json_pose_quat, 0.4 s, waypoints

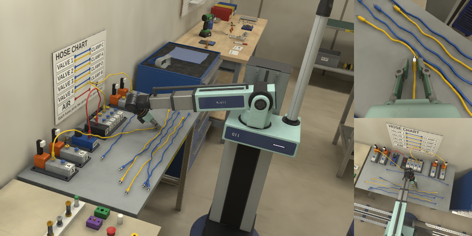R -5 -510 19, -52 48 -71, 68 73 0, 21. Base. Camera 1712 34 1020, -86 -22 -46, -30 94 12
{"arm": {"position": [-0.005, -0.510, 0.019], "rotation": [0.356, -0.340, -0.859, -0.140], "gripper": 0.021}, "base": [0.000, 0.000, 0.000]}

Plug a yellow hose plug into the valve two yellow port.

{"arm": {"position": [-0.002, -0.511, 0.019], "rotation": [0.354, -0.353, -0.854, -0.146]}}
